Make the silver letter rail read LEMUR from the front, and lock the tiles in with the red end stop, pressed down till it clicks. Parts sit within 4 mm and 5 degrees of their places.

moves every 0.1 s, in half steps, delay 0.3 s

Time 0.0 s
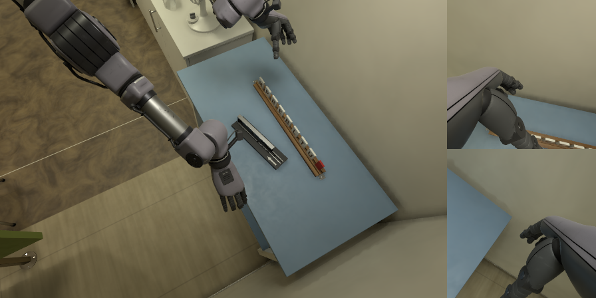C568 R504681291500600500545500411096t515488623i526605624m505606625r484606622l460602603e432583339 L549649403537579451442478422096t515512623i526395624m505394625r484394622l460398603e476619477

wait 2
Lr501511501l500502501
Lr504542494l505524507
Lr505563467l511553495
Lr504552447l512561467
Lr501524456l507540453
Lr500504478l502511465
Lr500501493l499498484
Lr500500495l500499494
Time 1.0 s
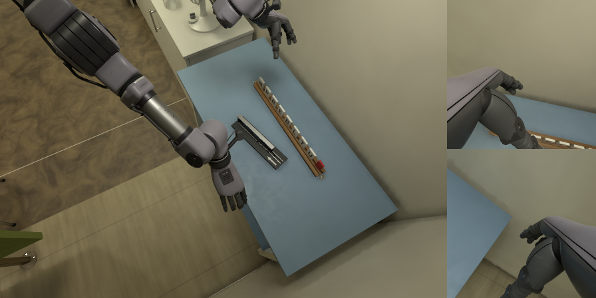C568 R504681291500600500545500411096t515488623i526605624m505606625r484606622l460602603e432583338 L549649403537579451442478422096t515512623i526395624m505394625r489460575l474463577e477619477

B502501496
Lr500499498 B508505484
B517510468
B525515455
B531518444
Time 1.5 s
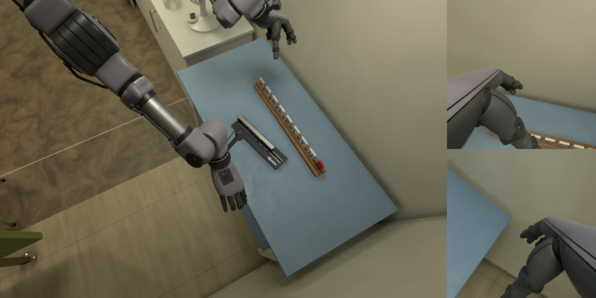C568 R503682290500600500544500410096t515488623i526605624m505606625r484606622l460602603e432583337 L549649402536579450441478422096t515512623i526395624m505394625r489460566l473463560e479619475

B535520435
B537520432
B538520431
B536520433
B532518440
